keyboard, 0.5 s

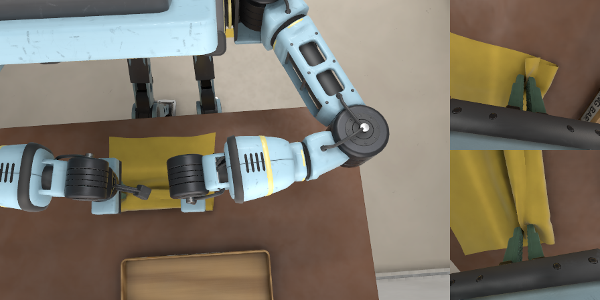R -245 865 83, 0 100 0, 5 0 -100, 10. L -69 865 87, 0 100 -1, 4 -1 -100, 7. Base. Camera 893, 0 98 20, 100 0 0

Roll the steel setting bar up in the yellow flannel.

R> a1 r18 w7 z7 L> a1 r20 w6 z10
